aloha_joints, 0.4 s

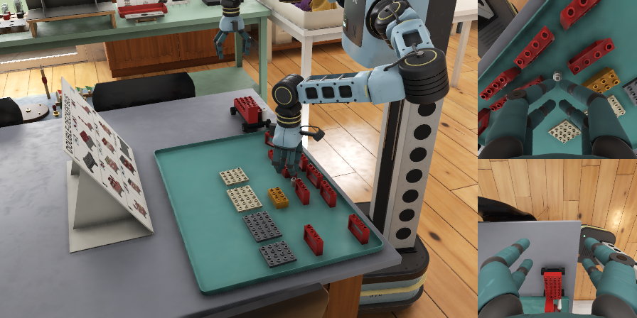R joints 64 60 -59 107 -100 101 30, 459 -281 921, 0 0 -100, -98 -21 0, 80, tips 19 -48 131, 19 48 131, -19 48 131, -19 -48 131. L joints 51 85 -70 121 -103 75 99, 370 352 816, 0 0 -100, 47 88 0, 4, tips 18 10 131, 19 -10 131, -19 -10 131, -19 10 131. Torso joints 655. Base. Camera 574 1417 1510, -6 -85 -52, -100 9 -3
[0.892, 1.479, -1.221, 2.108, -1.795, 1.317, 1.727, 0.04, 0.018, 0.010, 0.131, 0.019, -0.010, 0.131, -0.019, -0.010, 0.131, -0.019, 0.010, 0.131, 1.112, 1.055, -1.023, 1.868, -1.740, 1.765, 0.519, 0.71, 0.019, -0.048, 0.131, 0.019, 0.048, 0.131, -0.019, 0.048, 0.131, -0.019, -0.048, 0.131, 0.655, 0.000, 0.000, 0.000]

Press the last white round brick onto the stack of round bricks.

[0.885, 1.472, -1.228, 2.100, -1.806, 1.309, 1.722, 0.04, 0.018, 0.011, 0.131, 0.019, -0.010, 0.131, -0.019, -0.010, 0.131, -0.019, 0.010, 0.131, 1.112, 1.054, -1.023, 1.868, -1.740, 1.765, 0.519, 0.72, 0.019, -0.048, 0.131, 0.019, 0.049, 0.131, -0.019, 0.049, 0.131, -0.019, -0.049, 0.131, 0.655, 0.000, 0.000, 0.000]
